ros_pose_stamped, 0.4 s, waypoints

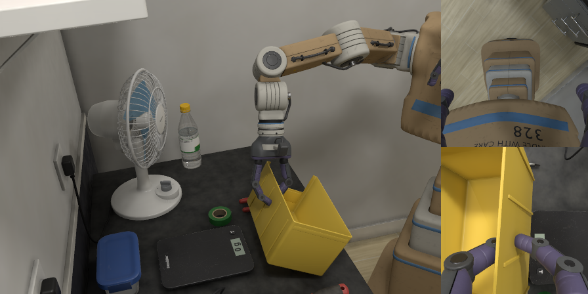R 601 -364 915, 38 18 -91, 67 -72 14, 0, tips 0 -7 146, 0 7 145. L 281 -41 1123, 0 0 -100, 0 -100 0, 126, tips 0 75 146, 0 -74 147. Camera 1346 39 1565, -70 -50 -51, -54 84 -8
right_pose: {position: {x: 0.6006, y: -0.3645, z: 0.9151}, orientation: {x: -0.903, y: -0.371, z: -0.217, w: 0.012}}
right_gripper: {position: 0.0000}
right_thumb: {thumb_x: 0.0000, thumb_y: -0.0071, thumb_z: 0.1463}
right_index: {index_x: 0.0000, index_y: 0.0066, index_z: 0.1453}
left_pose: {position: {x: 0.2808, y: -0.0405, z: 1.1235}, orientation: {x: -1.000, y: 0.000, z: 0.001, w: 0.001}}
left_gripper: {position: 0.1261}
left_thumb: {thumb_x: 0.0000, thumb_y: 0.0746, thumb_z: 0.1460}
left_index: {index_x: 0.0000, index_y: -0.0741, index_z: 0.1465}

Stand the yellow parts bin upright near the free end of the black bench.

right_pose: {position: {x: 0.6002, y: -0.3640, z: 0.9418}, orientation: {x: -0.903, y: -0.371, z: -0.217, w: 0.015}}
right_thumb: {thumb_x: 0.0000, thumb_y: 0.0177, thumb_z: 0.1308}
right_index: {index_x: 0.0000, index_y: -0.0262, index_z: 0.1243}
left_pose: {position: {x: 0.2809, y: -0.0407, z: 1.1233}, orientation: {x: -1.000, y: 0.000, z: 0.001, w: 0.001}}
